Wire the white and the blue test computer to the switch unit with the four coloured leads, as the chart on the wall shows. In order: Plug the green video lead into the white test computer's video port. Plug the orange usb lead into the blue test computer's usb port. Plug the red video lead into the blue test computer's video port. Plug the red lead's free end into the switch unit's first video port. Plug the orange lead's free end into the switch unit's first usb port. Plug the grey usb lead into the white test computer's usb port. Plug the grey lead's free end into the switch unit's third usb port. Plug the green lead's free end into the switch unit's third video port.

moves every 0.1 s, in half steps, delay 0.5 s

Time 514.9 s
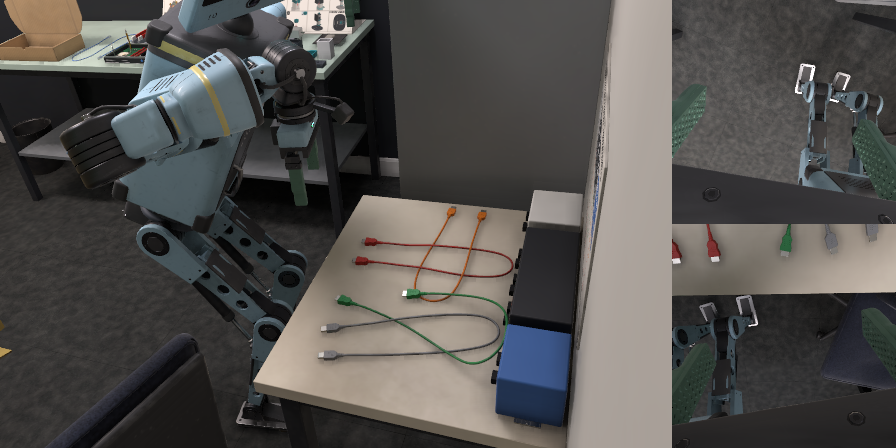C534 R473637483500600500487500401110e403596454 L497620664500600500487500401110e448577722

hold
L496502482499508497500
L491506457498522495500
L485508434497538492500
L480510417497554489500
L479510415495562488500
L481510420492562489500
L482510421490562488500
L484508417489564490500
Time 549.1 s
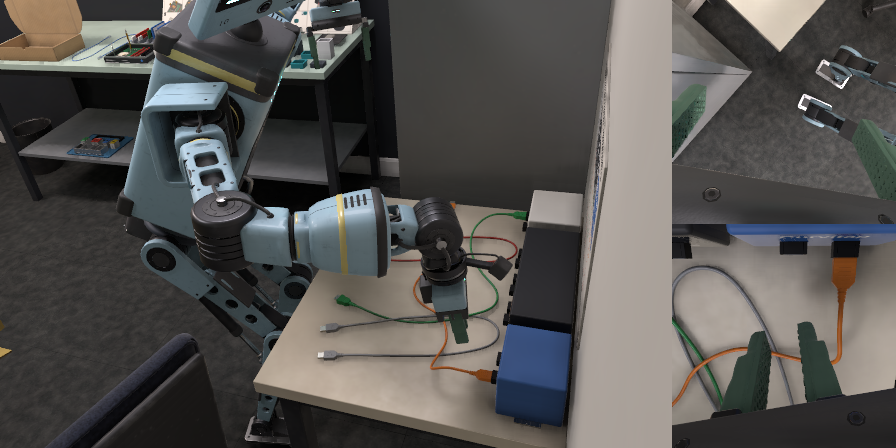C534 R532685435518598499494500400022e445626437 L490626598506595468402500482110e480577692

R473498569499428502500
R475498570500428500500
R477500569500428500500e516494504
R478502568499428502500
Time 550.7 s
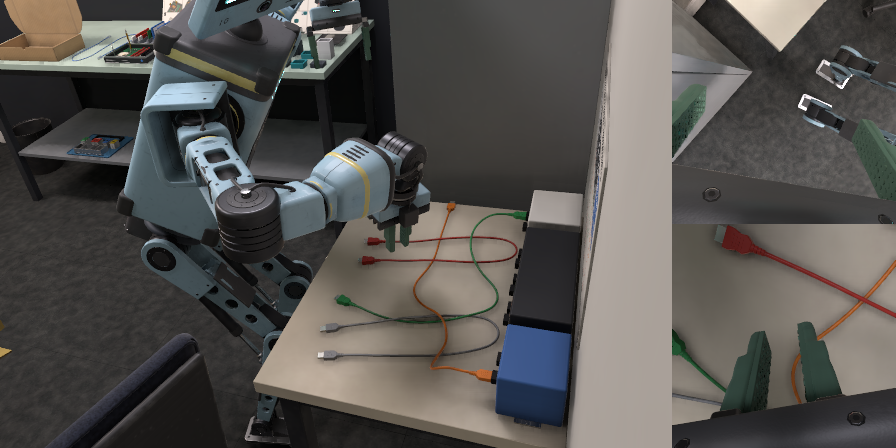C534 R510685497492599512584500554022e456626441 L490626598506595468402500482110e480576692

R480518551501462498500
R486514536500476500500
R493508517500488500500
hold
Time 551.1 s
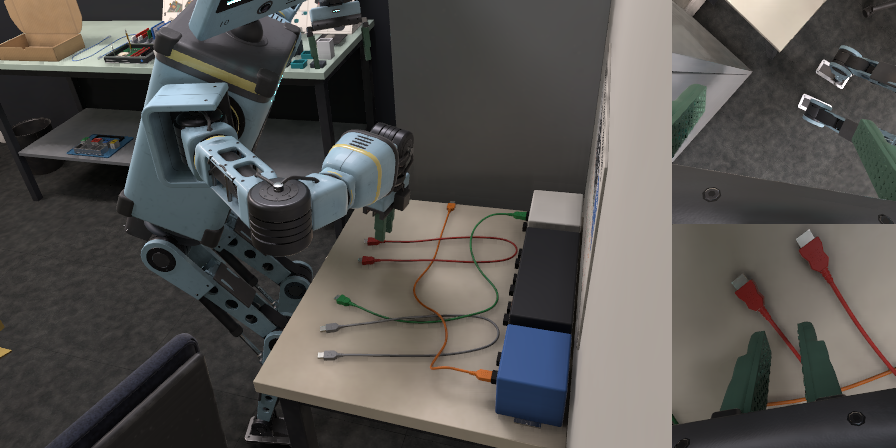C534 R503689514487599506544500590022e467628447 L490626598506595468402500482110e480577692

R500500500
hold
R500502500500500500509
R498520499502502501500
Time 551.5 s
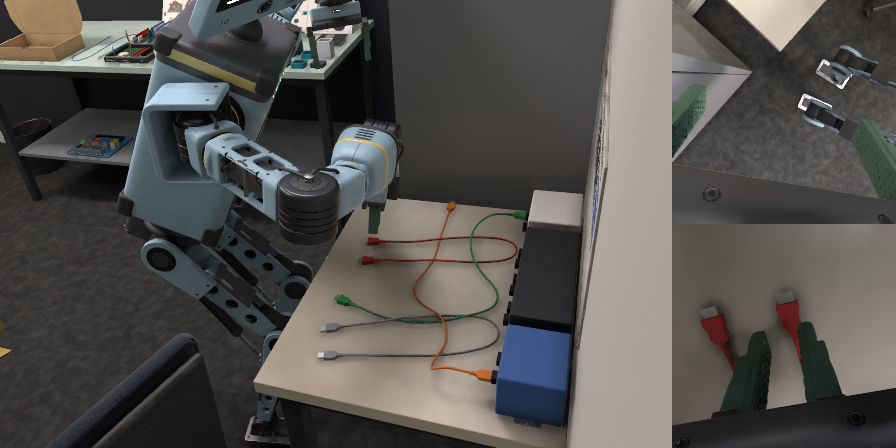C534 R499693525486599502516501599022e476630454 L490626598506595468402500482110e480577692

R496538500502504501500
R497540501
R499532502
R498524499
R499518497
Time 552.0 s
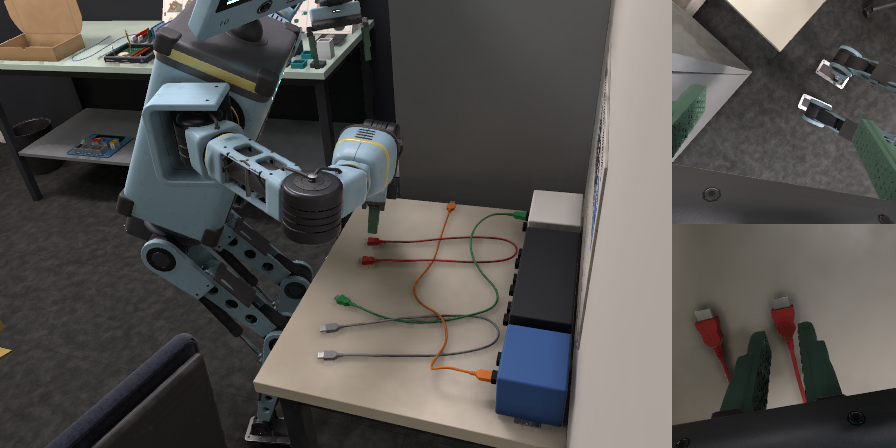C534 R499694526486599501514500599022e477630454 L490626598506595468402500482110e480577692

hold
hold
hold
R500500500500500500469
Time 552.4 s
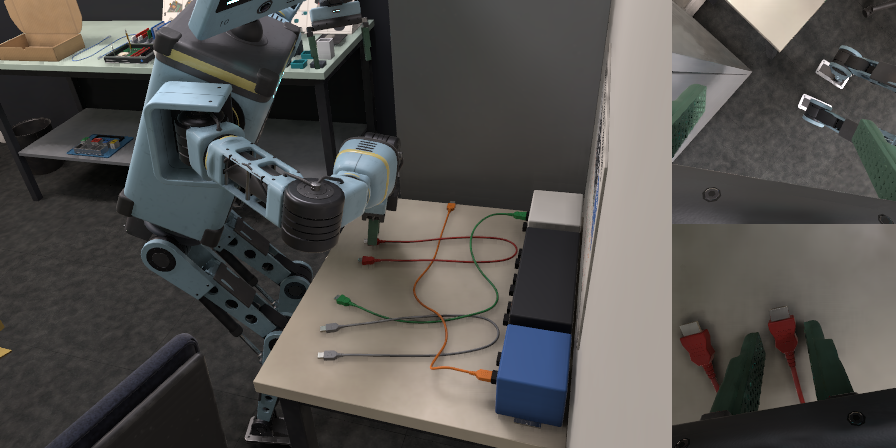C534 R498701526486599502515500599031e476634454 L490626598506595468402500482110e480577692

R499500502
hold
R499502502
hold
